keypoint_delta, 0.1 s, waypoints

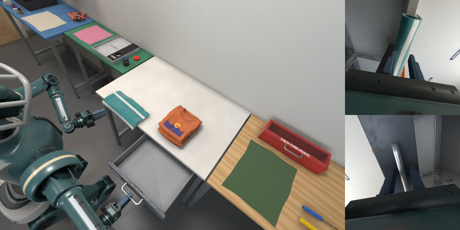R -127 965 196, 63 16 76, -10 99 -13, 34. L -354 896 668, 79 4 62, 2 -100 4, 28. Base. Camera 1690, 7 80 60, 100 -9 0

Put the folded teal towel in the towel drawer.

R500500500501501500501501500 L500497500500504501499504500 B415500500
